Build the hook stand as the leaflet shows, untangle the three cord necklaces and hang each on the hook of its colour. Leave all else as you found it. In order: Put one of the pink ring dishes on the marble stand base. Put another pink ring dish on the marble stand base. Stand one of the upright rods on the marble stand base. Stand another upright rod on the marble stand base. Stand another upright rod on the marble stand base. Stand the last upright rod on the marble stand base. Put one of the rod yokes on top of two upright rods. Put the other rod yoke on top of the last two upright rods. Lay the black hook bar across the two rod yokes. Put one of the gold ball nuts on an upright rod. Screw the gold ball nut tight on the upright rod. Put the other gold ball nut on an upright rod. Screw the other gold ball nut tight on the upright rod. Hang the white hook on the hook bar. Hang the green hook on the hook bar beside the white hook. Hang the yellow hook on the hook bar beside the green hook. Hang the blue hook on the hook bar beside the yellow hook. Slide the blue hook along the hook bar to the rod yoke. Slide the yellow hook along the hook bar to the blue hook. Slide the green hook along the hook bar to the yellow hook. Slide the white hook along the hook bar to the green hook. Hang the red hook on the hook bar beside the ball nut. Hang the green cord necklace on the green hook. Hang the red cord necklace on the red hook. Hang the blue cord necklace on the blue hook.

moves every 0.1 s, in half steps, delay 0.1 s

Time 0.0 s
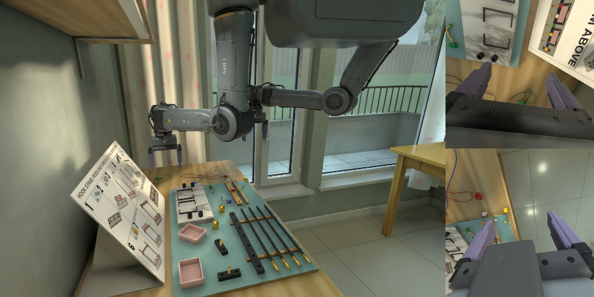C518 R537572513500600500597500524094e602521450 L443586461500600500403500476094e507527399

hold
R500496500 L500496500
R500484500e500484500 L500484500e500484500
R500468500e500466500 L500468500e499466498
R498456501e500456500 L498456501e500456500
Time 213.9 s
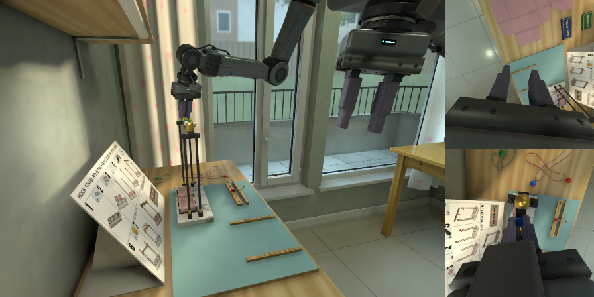C518 R464535461482596523580501560013e553494491 L552520335485599494404487525034e639498369

R500498500497452495500
R500500500497442495500
R500500500497434495500
R500500500498430497500
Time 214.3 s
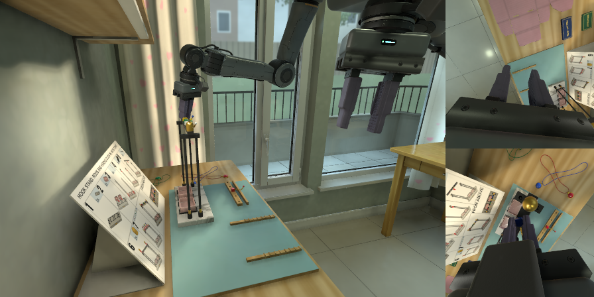C518 R464535461478597513550500586013e560497486 L553520335485599494404487525034e639498369

R500500500500428500500
R500500500501430502500
R500500500500434500500
R500500500500444500500
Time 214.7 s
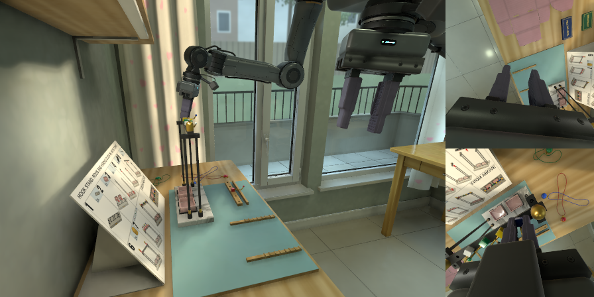C518 R465535462475597498494500600013e565499476 L552520335485599494404487525034e639498369

R500500500500458500500
R500502500500472500500
R500504500500482500500
R502510499
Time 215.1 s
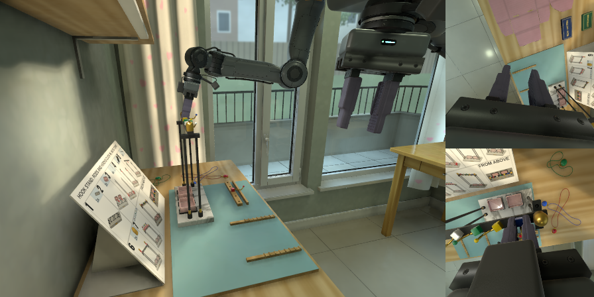C518 R464535462475597494475500597013e565498470 L552520335485599494404487525034e639498369

R502518499
R504518500
R504518500501500497500
hold
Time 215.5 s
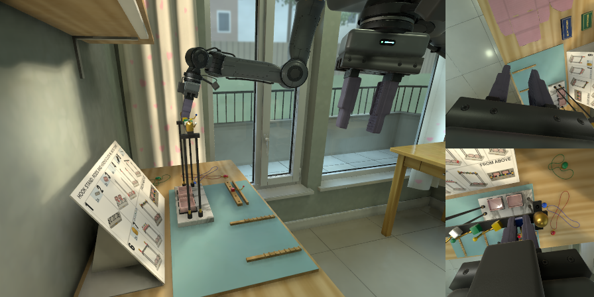C518 R464536462475597494474500597013e565498470 L552520335485599494404487525034e639498369

hold
R502510499
R502502499501502497510
R502500499499502498506
hold
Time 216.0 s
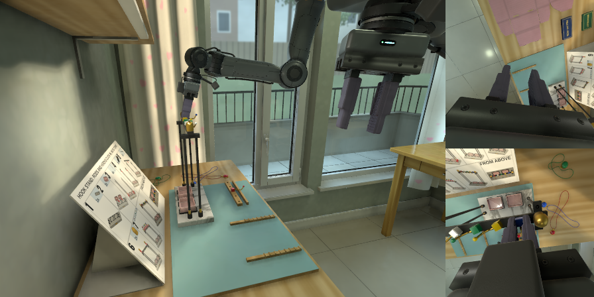C518 R465535462476597494475500597013e565498470 L552520335485599494404487525034e639498369

R499500498500500500500
R498498501
R498488501e491496492
R500480500
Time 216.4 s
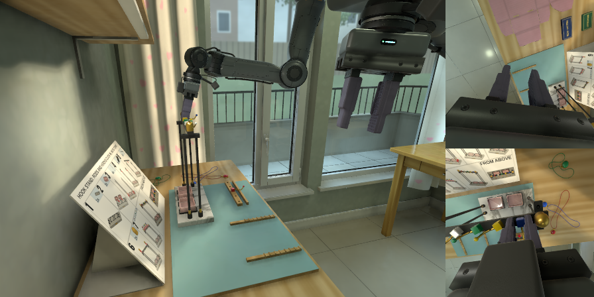C518 R465535462476597494475500597019e564498469 L552520335485599494404487525034e639498369

R500478500
R500484500500500500481
R494490497
R486498496
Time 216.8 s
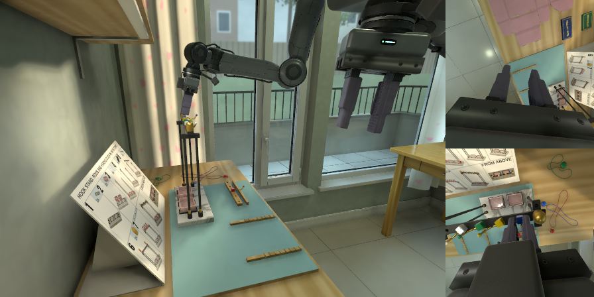C518 R464531461475597494475500597000e562497467 L552520335485599494404487525034e639498369

R484502496
R484502496
hold
R497502499
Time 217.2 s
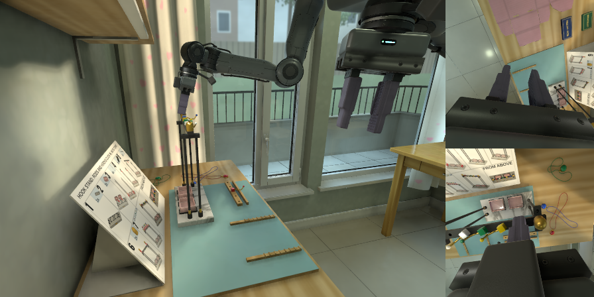C518 R461531461476597494475500597000e560497468 L552520335485599494404487525034e639498369

R500510500
R500516500
R503518501
R505522501
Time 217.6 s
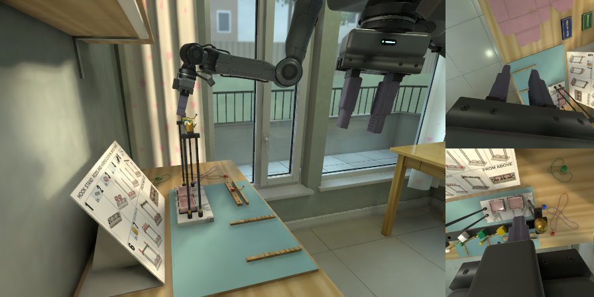C518 R461533461475597494475500597000e560497469 L552520335485599494404487525034e639498369

R507524500
hold
hold
hold
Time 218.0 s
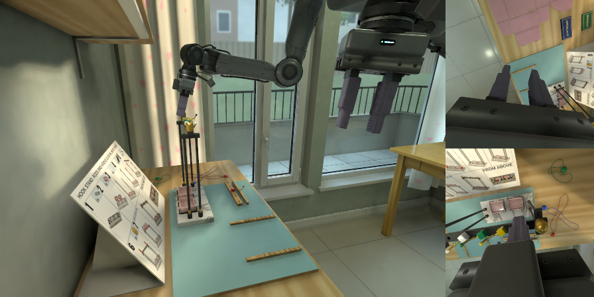C518 R461533461475597494475500597000e560497469 L552520335485599494404487525034e640498369

R504504500
R503490501501502497521
R500486500500506500500
R498488497501512502500
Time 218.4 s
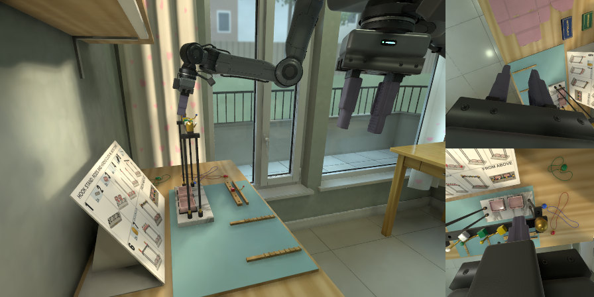C518 R461531461476597494477500597000e560497468 L552520335485599494404487525034e639498369

R503496494501522502500
R505498493501532502500
R506498490499542503500
R506500487500550504500
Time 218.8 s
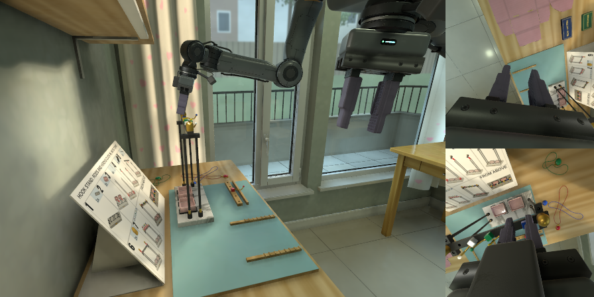C518 R462530459474596501500499600021e561498475 L552520335485599494404487525034e639498369

R508500486502554503500
R509500488502554503500
R508498486500556504500
R511498487500556504500
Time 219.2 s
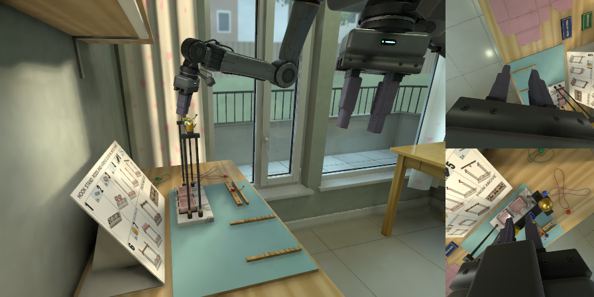C518 R464530456474596514541498591021e558496486 L552520335485599494404487525034e639498369

R510498485499554503500
R509500488499552503500
R507500489500546504500
R508500491501538502500
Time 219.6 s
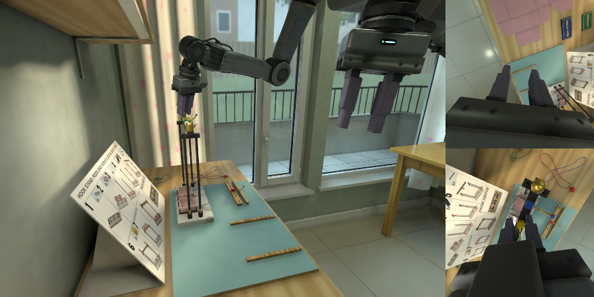C518 R466530453478595523573500569021e552494490 L552520335485599494404487525034e639498369

R505504493500526500500
R501510495500516500500
R502522499
R502528499500502500479
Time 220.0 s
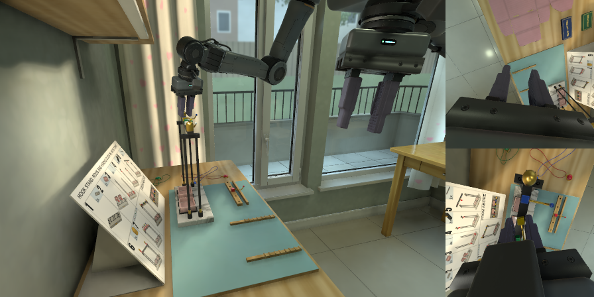C518 R466533452482595527582500557021e550493489 L552520335485599494404487525034e639498369

R502520499
R500506500
hold
hold
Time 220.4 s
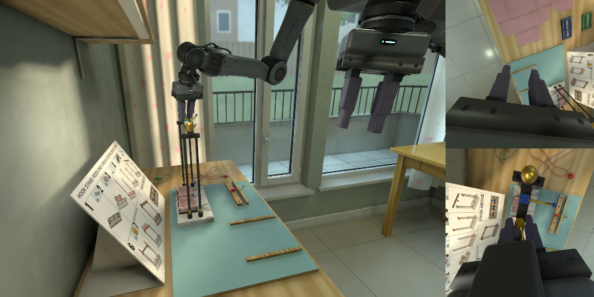C518 R467535452481595527582500557021e550493489 L552520335485599494404487525034e639498369

hold
hold
hold
hold
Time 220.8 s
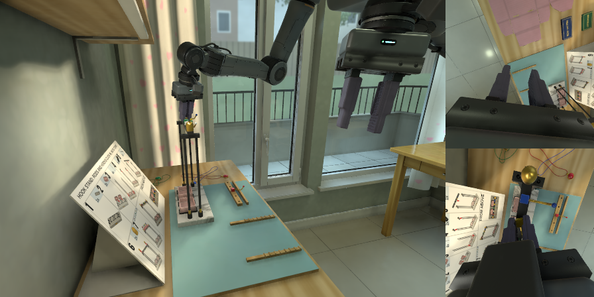C518 R467535452481595526582500557013e550493489 L552520335485599494404487525034e639498369

hold
R500500500498490501500
R500500500496478498500
R500500500497466495500
R499500498496456493500
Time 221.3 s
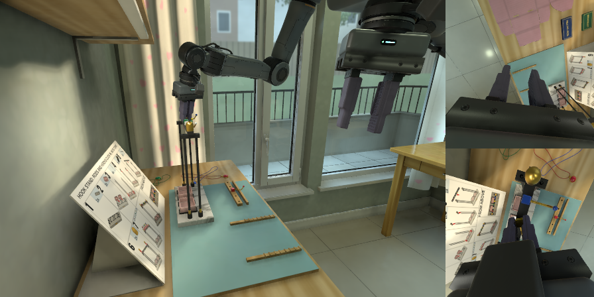C518 R467535452479595522572500569013e554495488 L552520335485599494404487525034e639498369

R500500500494446494500
R502500499495436496500
R500500500499432498500
R499500498500432500500
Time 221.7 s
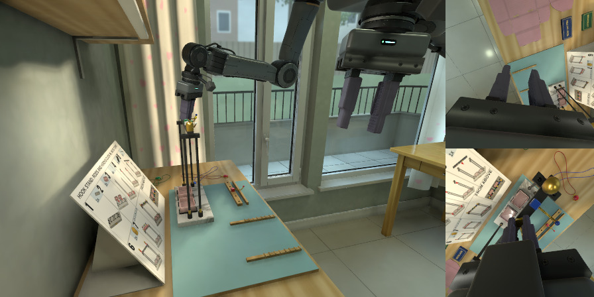C518 R467535452476597508533500594013e561498483 L552520335485599494404487525034e639498369

R500500500500434500500
R500500500502440499500
R499500498502450499500
R499500498500460500500
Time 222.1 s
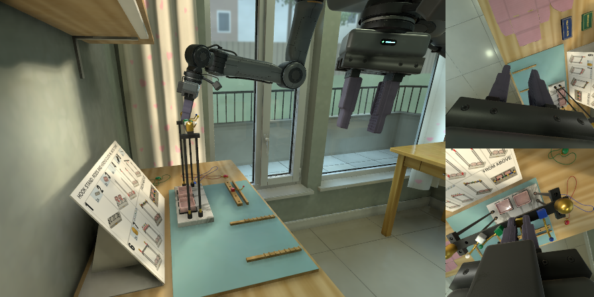C518 R467535452475597498489500599013e565498474 L552520335485599494404487525034e639498369

R502502499500474500500
R502506499500486500500
R502512499500492500500
R503518501499498498500
